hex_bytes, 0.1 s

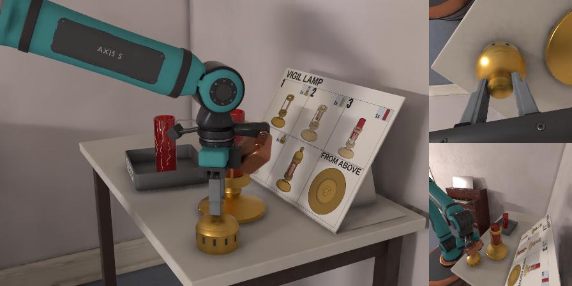R 1 397 882, 0 100 0, 17 0 99, 31. Camera 482, 0 30 95, 100 1 0

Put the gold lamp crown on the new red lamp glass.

7FC8077528008027A3FED
